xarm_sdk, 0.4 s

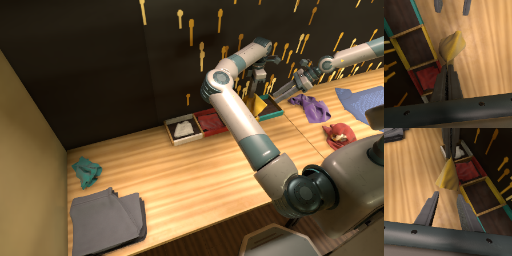R 594 -109 312, 25 64 -73, 87 -48 -12, 42. L 651 11 326, 0 0 -100, -97 23 0, 3. Base. Camera -116 633 1097, 63 -25 -73, -37 -93 -1
right.set_servo_cartesian([594.0, -108.7, 311.9, -170.5, -42.1, 54.9])
right.set_gripper_position(282)
left.set_servo_cartesian([651.0, 11.2, 326.0, 180.0, 0.1, -103.3])
left.set_gripper_position(17)
base.move(0.0, 0.0, 0.0)

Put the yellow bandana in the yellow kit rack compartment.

right.set_servo_cartesian([596.0, -85.1, 304.7, -179.9, -35.3, 59.7])
right.set_gripper_position(322)
left.set_servo_cartesian([648.5, 5.9, 310.8, 180.0, -0.2, -92.9])
left.set_gripper_position(0)
base.move(0.0, -0.1, 0.0)
